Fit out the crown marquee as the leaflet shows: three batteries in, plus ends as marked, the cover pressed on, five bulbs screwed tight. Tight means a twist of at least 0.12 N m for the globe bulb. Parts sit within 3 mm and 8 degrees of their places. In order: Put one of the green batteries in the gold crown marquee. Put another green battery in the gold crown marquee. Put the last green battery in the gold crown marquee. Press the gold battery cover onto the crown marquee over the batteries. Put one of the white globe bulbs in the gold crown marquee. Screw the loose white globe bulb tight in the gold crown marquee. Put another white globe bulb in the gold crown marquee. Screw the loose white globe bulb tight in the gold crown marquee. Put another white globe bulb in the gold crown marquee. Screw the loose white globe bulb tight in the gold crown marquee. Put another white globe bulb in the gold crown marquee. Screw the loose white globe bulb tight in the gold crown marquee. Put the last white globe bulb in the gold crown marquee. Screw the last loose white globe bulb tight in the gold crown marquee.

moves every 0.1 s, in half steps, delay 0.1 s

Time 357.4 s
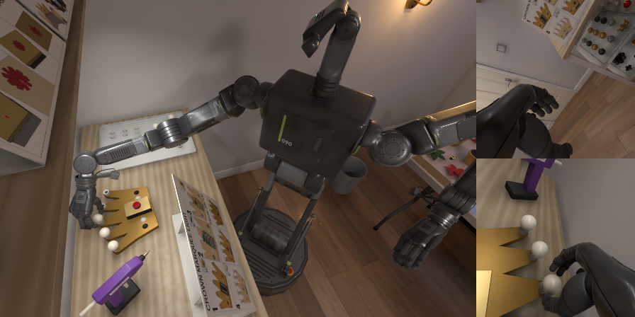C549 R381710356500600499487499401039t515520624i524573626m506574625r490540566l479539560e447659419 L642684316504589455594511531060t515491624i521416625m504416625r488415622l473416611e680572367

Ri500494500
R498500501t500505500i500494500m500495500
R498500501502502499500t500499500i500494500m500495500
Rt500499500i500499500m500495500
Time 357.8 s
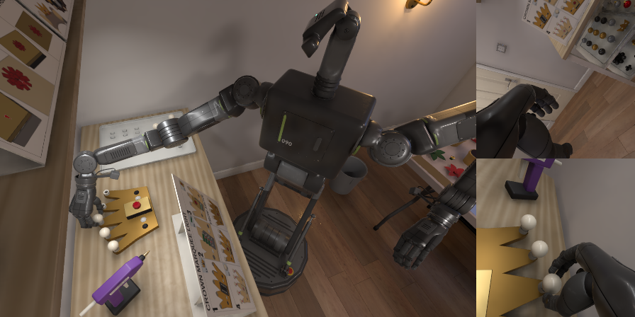C549 R381710356500600499487499401030t515523625i524568626m506568626r490540566l479539560e447659419 L642684316504589455594511531060t515491624i521416625m504416625r488415622l473416611e680572367

Rt500504499i500497499m500498499
R498502501500514500500t501512498i499495498m500496498r500500498l500501498
R497500499500550500500t501517496i499492498m500494497r500500497l501500497
R499500498500580500500t501514497i499493498r500500497l501500497
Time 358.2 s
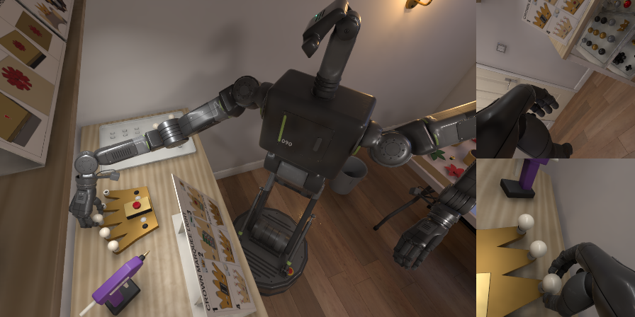C549 R381710356500600500472500404028t515524624i524567625m507567625r490540564l479539558e449662422 L642685316504589455594511531060t515491624i521416625m504416625r488415622l473416611e680572367

R499500498500594500500t501515497i499492498m499493498r500500497l501500497
R499500498500596500500t501516496i499491497m499492497r500500497e533540509
R501500496500598500500t502517496i498490497r500500497l500500498
R501500496500598500500r500500497l500500498
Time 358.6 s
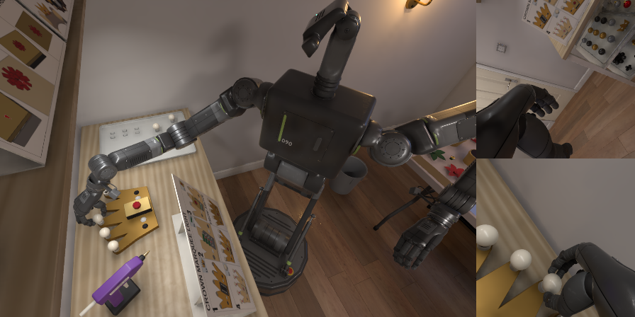C549 R381710356500600499418500443027t514524624i524566625m506567625r490540561l479539555e456670425 L642684316504589455594511531060t515491624i521416625m504416625r488415622l473416611e680572367

R501500497500598500500l500500498
R499500498501590502500i499491498r500501497l500501498
R499500498503566501500
R501498497502546499500
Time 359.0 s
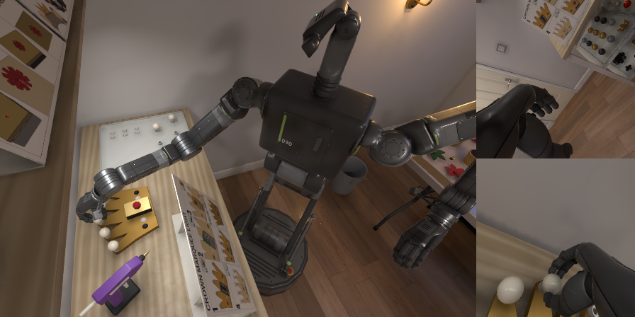C549 R381710356499600499400499501027t514524624i524566625m506567625r490541558l479540552e460673414 L642685316504589455594511531060t515491624i521416625m504416625r488415622l473416611e680572367

R499500498502540499500r499501499l500501499
R499500498502538499500
R499500498502538499500
R501500497500532500500r500501499l500501499
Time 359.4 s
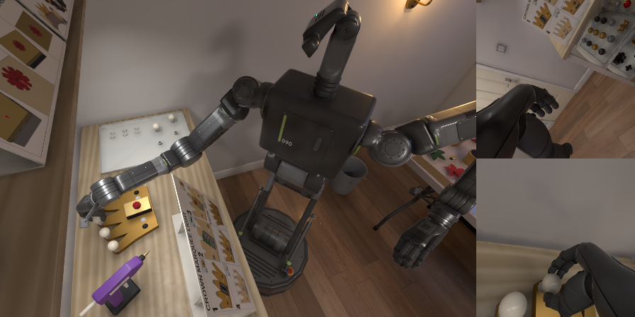C549 R381710356499600500404499529027t514524624i524566625m506567625r490542557l478541551e460672406 L642685316504589455594511531060t515491624i521416625m504416625r488415622l473416611e680572367

R501500497500518500500
hold
hold
R499500498t502510498i499494499m500495499
Rt500502500i500499500m500499500
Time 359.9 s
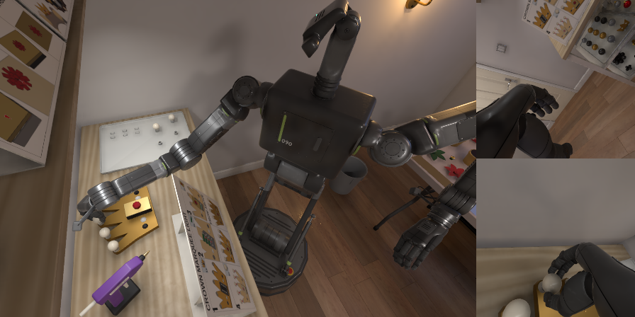C549 R381710356499600500407499536028t514524624i524567626m506567625r490542556l478542551e460671403 L642685316504589455594511531060t515491624i521416625m504416625r488415622l473416611e680572367

Rt500499500i500501500m500501500
R499500498500492500500t500499500i500501500m500501500
R499500498499460498500t500498500i500502500m500502500
R499500498499424498500t500497500i500502500m500502500
R499500498500404500500t500496500i500505500m500504500r500499502l500498502
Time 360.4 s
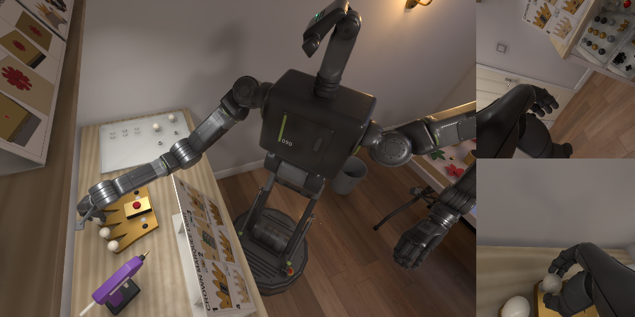C549 R381710356500600500402500518032t514522625i524569626m506570626r490542556l478542551e460673410 L642685316504589455594511531060t515491624i521416625m504416625r488415622l473416611e680572367

R499498498500400500500t501498500r500499504l500499503
R497498499500400500500l501498506
R497500499498400501500r500499506
R497500499497400499500i499500500l500500503
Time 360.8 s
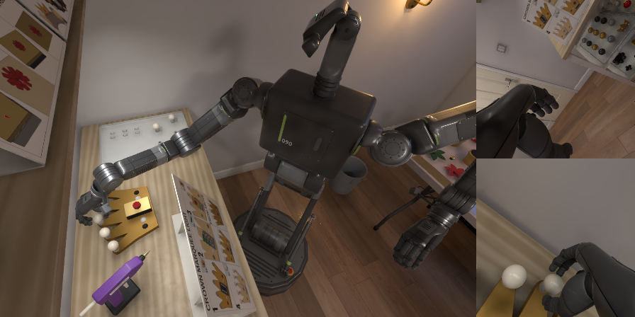C549 R381710356500600501414500449039t515520625i524574626m506573626r490541560l478540555e456671424 L642685316504589455594511531060t515491624i521416625m504416625r488415622l473416611e680572367

R497500499497402499500r500499504l500500502
R497498499498404501500r500500502l500500502
R499498498498408501500t500501500r500500502
R499498498497434499500
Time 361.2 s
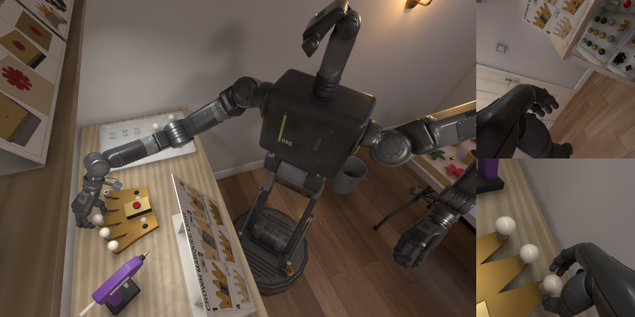C549 R381710355500600500467500406039t515520625i523574626m506573626r490540565l478540558e449661422 L642684316504589455594511531060t515491624i521416625m504416625r488415622l473416611e680572367

Rl501500501
hold
hold
R500498500t500505500i500494500m500495500
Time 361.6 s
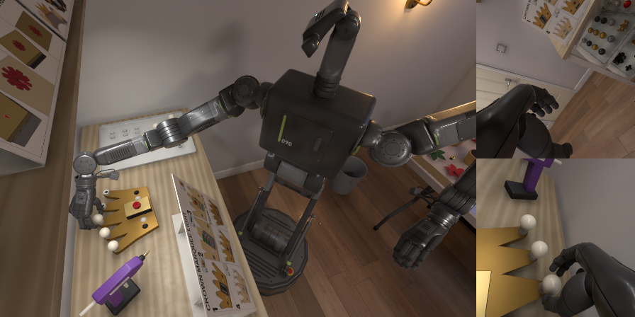C549 R381710355500600499487499401039t515520625i523574626m506573626r490540566l479540559e447659419 L642685316504589455594511531060t515491624i521416625m504416625r488415622l473416611e680572367

Ri500493500m500494500
R498500501t500501500i500493500m500494500
Ri500493500m500494500
Ri500498499m500494499
